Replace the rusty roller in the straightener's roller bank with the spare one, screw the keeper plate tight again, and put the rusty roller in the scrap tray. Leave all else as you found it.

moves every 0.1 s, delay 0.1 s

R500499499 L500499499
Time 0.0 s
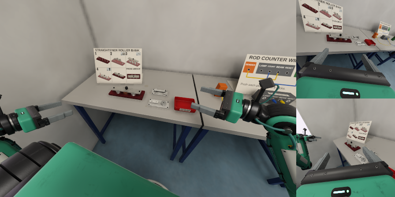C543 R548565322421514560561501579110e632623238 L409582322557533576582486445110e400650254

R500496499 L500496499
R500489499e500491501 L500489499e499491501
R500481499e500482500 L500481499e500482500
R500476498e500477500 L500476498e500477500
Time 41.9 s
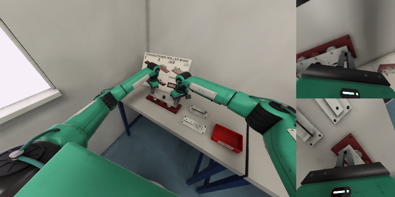C543 R553633376500600500408500460009e603569297 L510633408500600499463500593009e441598347

R500499498499511500507 L501498499501512500508
R499499498499523500500 L502498499501524500500
R499499498500539501500 L501498499500539500500
R499499498500552501500 L501498499500551500500
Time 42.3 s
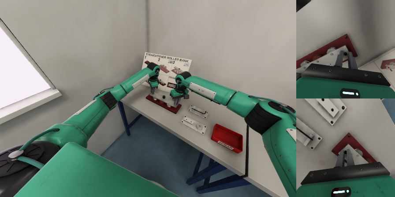C543 R553633376500600500401500483009e603570297 L510633408500600500487500599017e440596348

R499499497500558500500 L500498499500557500500
R500499498500559500500 L500499498500558501500
R500499499500559501500 L500499499500558501500
R501499499500559501500 L500499499500559501500
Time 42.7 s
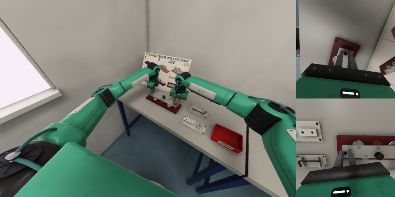C543 R553633375500600500422500563016e604571297 L510633408500600500565500576017e438592349

R501499499500559500500 L500499499500559500500
R500499499500558500500 L500498498500559500500
R500499499500558500500 L500499498500559500500
R501499498500559500500 L500499499500559500500e503496502
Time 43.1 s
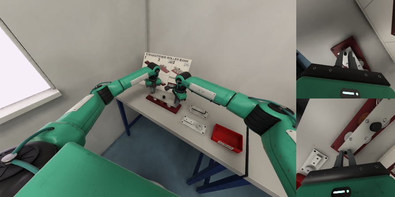C543 R553633376500600500509500600016e603571297 L510633408500600500599500487017e436588350

R501499498500559501500 L500499499500558501500
R500499499500558501500 L500499498500558501500
R500499499500558500500 L500498498500558501500
R500499498500559500500 L500498499499558500500
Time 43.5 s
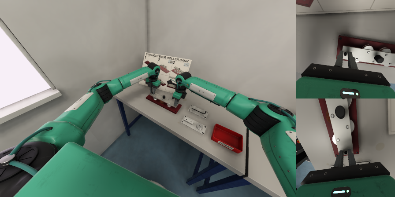C543 R553633376500600500575500566016e603573297 L510634408500600500563500422017e435585351

R500499498500559500500 L500499499499559500500
R501499499500558500500 L500499499500559500500
R500499499500558500500 L501498499500558500500
R500499498500559500500 L500499498500558501500
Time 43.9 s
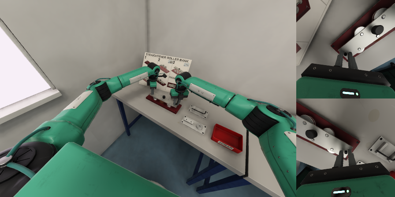C543 R553633376500600500596500474016e603574297 L510633408500600500471500404017e435582352

R500500498500559500500 L500499498500559501500
R501499499500558501500 L500498499500559500500
R501499499500559501500 L501498499500559500500
R501499499500557500500 L500499498500557501500
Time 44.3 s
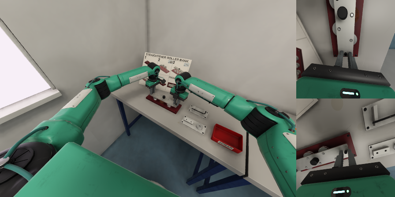C543 R553634376500600500541500409016e603576297 L510633408500600500408500462017e434579352

R500499498499548500500 L500499498499547501500
R500499498499535500500 L500499499499535500500
R500499499500520500500 L501499499500520500500
hold
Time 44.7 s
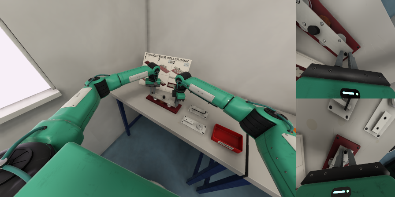C543 R553634376500600499491499400016e602577297 L510634408500600500401500513017e434578353

hold
R501499498
R501499498500498500484 L500499499500498500484
R501499498500489500500 L500499499500489500500
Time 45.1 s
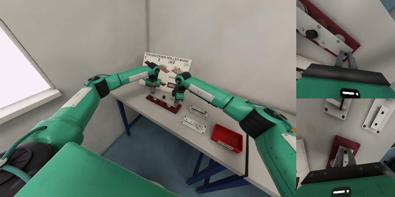C543 R553634376500600500488500401014e602577297 L510633408500600500401500515017e434578353

R500499498500477500500 L500499498500477500500e504506499
R500499498500461500500 L501498498501461500500
R500499498500448500500 L501498498501449500500
R500499499500443500500 L501498498500443499500
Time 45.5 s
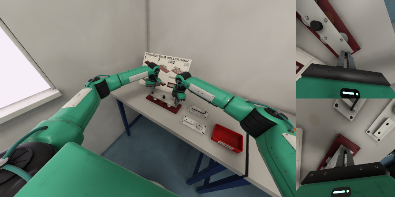C543 R553633376500600500531499405008e603576297 L510633408499600500404499472009e434579352

R500499499501442500500 L501498498500442499500
R500499499501441500500 L501498498501441499500
R500499499501441500500 L501498498501441499500
R500499499501442500500 L501498498501442499500
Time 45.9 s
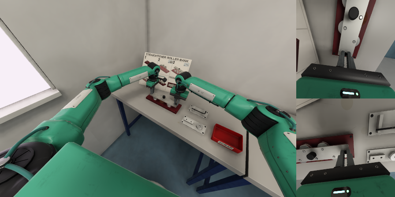C543 R553633375501600500596499473008e603574297 L510633408500600500470500405009e435582352

R500499499501441500500 L501498498500442499500e506509498
R499499499500441500500 L501498498500441499500
R499499499500441500500 L501498498500441499500
R499499499501442501500 L501498498501442499500
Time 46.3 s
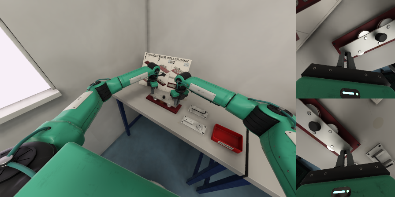C543 R553634375501600500588499547008e603572297 L510634408500600500544500410009e435585351

R499499499501441501500 L501498498501442500500
R498499499500441501500 L501498498500441499500
R498499499500442500500 L501498498500441499500
R498499499501441500500 L501498498500441499500e509510498
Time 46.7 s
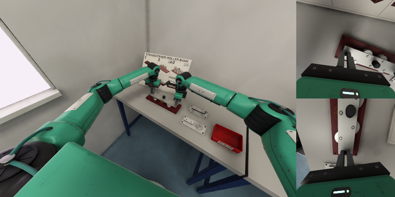C543 R553633376500600500521500598008e603571297 L510634408500600500597500476009e436588350

R498499498500441501500 L501498498500442499500
R498499498500441501500 L502498498500442499500
R498499498500441500500 L502498498501442500500
R498499498500441500500 L501498499501441499500
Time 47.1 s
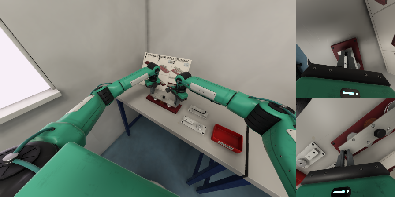C543 R553634376500600500438500579008e603570297 L510634408500600500581500559009e438592349

R498499497500442501500 L501498499501441499500
R498499497500442501500 L501498499500442499500
R499499497500443500500 L502498499500444499500e511511496
R499499497500452500500 L502498499501452499500
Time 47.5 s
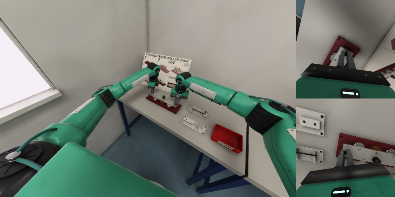C543 R553633376500600500400500494008e603569297 L510634408500600499497500600009e440596348

R499499497500464500500 L502498499501464499500
R499499497500480500500 L501498498501481499500
L501498498500494500500
L501498499500499500500
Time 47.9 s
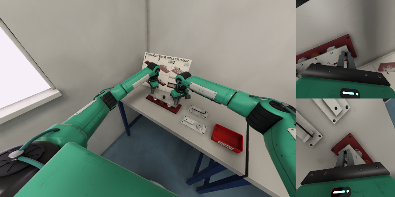C543 R553633376500600501408500461008e603569297 L510633408500600500464500593009e441598347

hold
R500499498500500500500
hold
hold
hold
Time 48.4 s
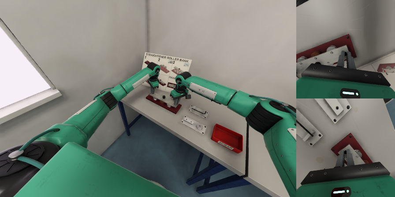C543 R553633376500600500408500460008e604569297 L510633408500600500463500593009e441598347

R501499499500500500500
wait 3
R500499498500502500510 L501499498500502500510
R500499498499509500508 L501499498500509500508
R500499497499519501500 L501499499500519500500
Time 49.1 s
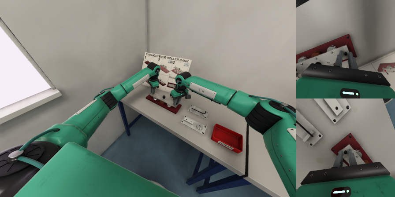C543 R553633376500600499405500469018e603569298 L510633408500600500472500596017e441597347

R499499498500531501500 L500498499500531500500
R500499498500541500500 L500498499500541500500
R500499498500546500500 L500499499500546500500
R500499499500546500500 L499500498500545501500
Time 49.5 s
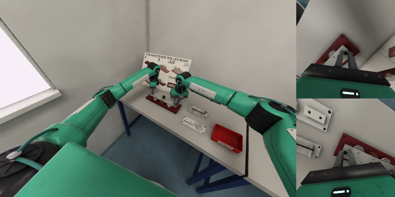C543 R553633376500600500402500520016e603569297 L510633408500600500524500597017e440594348

R501499499500538500500 L500499498500538500500
R501499499500528500500 L500498499500528500500
R500499498500516500500 L500499499500516500500
hold
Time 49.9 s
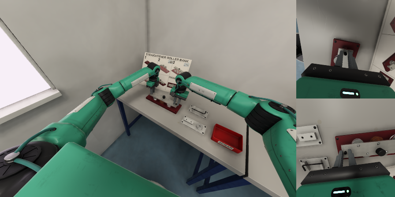C543 R553633375500600500420500560016e603570297 L510633408500600500563500578017e438592349

R500499499
hold
R501499499500498500484 L500499498500498500484
R501499498500491500500 L500499498500491500500
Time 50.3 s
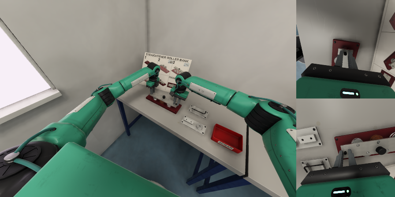C543 R553633376500600500419500559012e603570297 L510633408500600500562500579015e438592349

R500499498501482500500 L500498499501482500500
R500498499501469500500 L501498499501469500500
R500498499500459500500 L500497499500458500500
R500498499500454500500 L500497499500454500500
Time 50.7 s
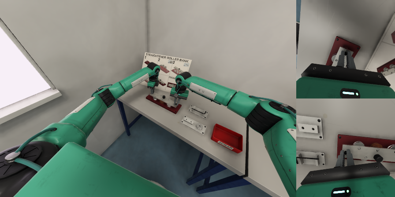C543 R553633376500600500401500512008e603569298 L510633408500600500515500599009e439594349

R500497498500455500500 L501497499500455499500
R500497498500462500500 L501498498500462500500e509508497
R500498499500471500500 L500498498500472500500
R500499499500484500500 L500498499501485500500
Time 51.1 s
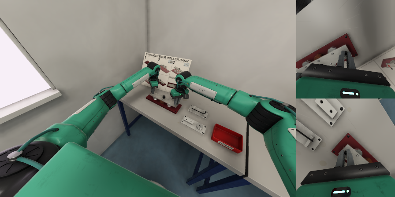C543 R553632376500600499407500462008e603568298 L510632408500600500465500594009e441597347

L500498499501495500500
L500499499500499500500
hold
hold
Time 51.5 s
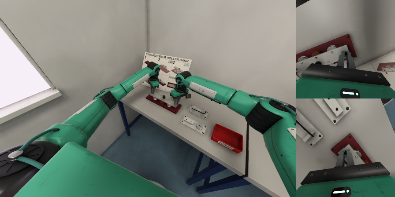C543 R553632376500600499408500461008e603568298 L510632408500600500463500593009e441597347

R500499499501500500539 L500498498500500500528
hold
hold
hold
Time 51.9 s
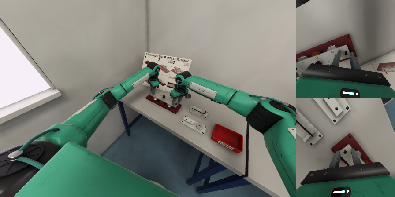C543 R553632376500600500408500461047e603568298 L510632408500600500463500593037e441597347

R501498498 L501498499
R501494498 L501494499
R500489498500501500500 L501489498501502500500
R501484496501507500500 L501484496502507500500
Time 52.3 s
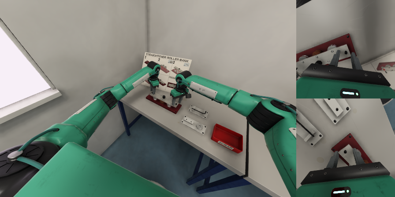C543 R553630375500600500408500461047e604567297 L510630408500600500464500593037e441596348

R503481494502515500500 L503482494503515499500
R507485490503527499500 L507485491505528498500
R509491486505538498500 L510491488507539498500
R510495483506543499500 L511495486509545499500
